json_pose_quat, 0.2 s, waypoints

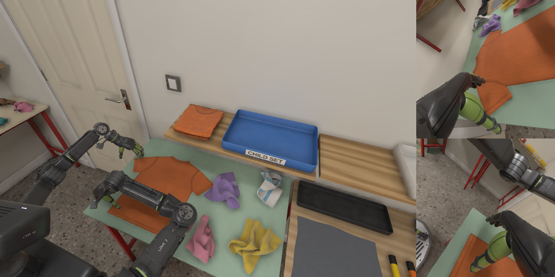R 336 132 93, 0 0 -100, 0 100 0, 96, tips 15 -12 123, 21 106 124, 4 106 125, -13 107 122, -28 104 102. L 614 223 83, 0 0 -100, -42 91 0, 96, tips 15 12 123, 21 -106 124, 4 -106 125, -13 -107 122, -28 -104 102. Base. Camera 54 -475 923, 69 28 -67, 38 -93 0
{"right": {"position": [0.336, 0.132, 0.093], "rotation": [0.001, -0.002, 1.000, 0.000], "gripper": 0.096, "thumb": [0.015, -0.012, 0.123], "index": [0.021, 0.106, 0.124], "middle": [0.004, 0.106, 0.125], "ring": [-0.013, 0.107, 0.122], "little": [-0.028, 0.104, 0.102]}, "left": {"position": [0.614, 0.223, 0.083], "rotation": [0.002, 0.216, -0.976, -0.002], "gripper": 0.096, "thumb": [0.015, 0.012, 0.123], "index": [0.021, -0.106, 0.124], "middle": [0.004, -0.106, 0.125], "ring": [-0.013, -0.107, 0.122], "little": [-0.028, -0.104, 0.102]}, "base": [0.000, 0.000, 0.000]}

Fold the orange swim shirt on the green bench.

{"right": {"position": [0.336, 0.133, 0.091], "thumb": [0.015, -0.007, 0.124], "index": [0.021, 0.101, 0.125], "middle": [0.004, 0.101, 0.125], "ring": [-0.013, 0.102, 0.122], "little": [-0.028, 0.101, 0.104]}, "left": {"position": [0.615, 0.223, 0.081], "rotation": [0.002, 0.213, -0.977, -0.002], "thumb": [0.015, 0.007, 0.124], "index": [0.021, -0.101, 0.125], "middle": [0.004, -0.102, 0.125], "ring": [-0.013, -0.102, 0.122], "little": [-0.028, -0.101, 0.104]}}
